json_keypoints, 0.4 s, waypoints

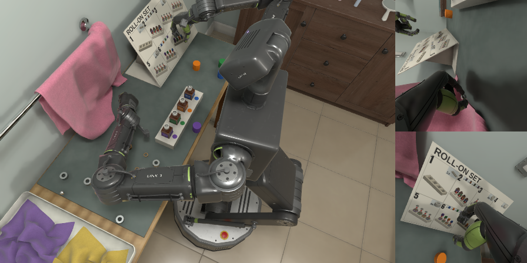R 352 -426 982, 0 1 -100, 91 -42 -1, 33, tips 15 23 124, 23 71 125, 6 71 125, -10 41 66, -21 39 60. L 519 -98 830, 70 -15 -70, 21 98 0, 4, tips 15 -33 124, 16 -60 125, 7 -43 69, -10 -41 61, -21 -40 55. Base. Camera 95 491 1836, 7 -49 -87, -97 -25 6
{"right": {"points": [352.4, -427.1, 1102.3, 328.0, -415.3, 982.4, 375.9, -437.7, 982.1], "thumb": [15.1, 22.9, 124.4], "index": [23.4, 70.7, 125.1], "middle": [6.3, 70.8, 125.0], "ring": [-9.7, 40.6, 65.7], "little": [-21.3, 39.2, 59.6]}, "left": {"points": [435.3, -80.3, 913.9, 521.9, -86.4, 830.2, 516.9, -109.9, 830.3], "thumb": [15.0, -32.6, 124.2], "index": [15.8, -59.7, 125.3], "middle": [6.8, -43.5, 68.7], "ring": [-9.8, -40.8, 61.0], "little": [-21.1, -40.3, 55.3]}, "base": [0.0, 0.0, 0.000]}

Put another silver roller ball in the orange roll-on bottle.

{"right": {"points": [352.0, -427.0, 1102.4, 327.7, -415.2, 982.6, 375.7, -437.5, 982.3], "thumb": [15.2, 22.7, 124.4], "index": [23.6, 70.4, 125.0], "middle": [6.3, 71.1, 125.8], "ring": [-9.7, 40.6, 65.5], "little": [-21.1, 38.6, 59.3]}, "left": {"points": [395.7, -90.8, 976.7, 476.2, -93.4, 887.1, 473.8, -113.2, 887.8], "thumb": [15.8, -37.9, 122.7], "index": [16.5, -54.3, 124.1], "middle": [6.7, -43.4, 69.0], "ring": [-9.8, -40.9, 60.9], "little": [-20.8, -40.3, 55.3]}, "base": [0.1, 0.0, 0.000]}
